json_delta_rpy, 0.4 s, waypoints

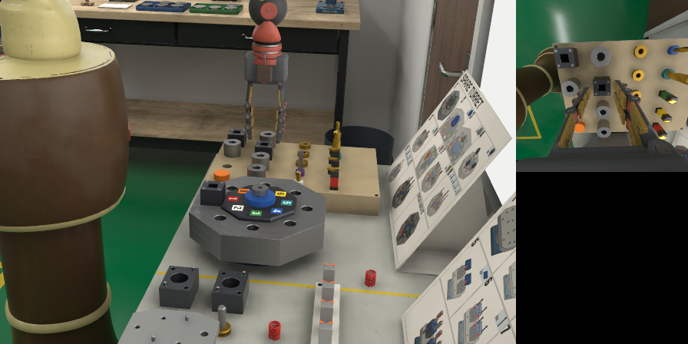R 501 -106 65, 0 0 -100, 92 -38 0, 50. Base. Camera 119 -1421 572, 25 88 -41, 96 -26 2

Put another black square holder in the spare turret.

{"arm": {"position": {"x": 1.5, "y": 0.7, "z": -25.5}, "rotation": {"roll": -0.3, "pitch": -0.1, "yaw": -0.3}}}
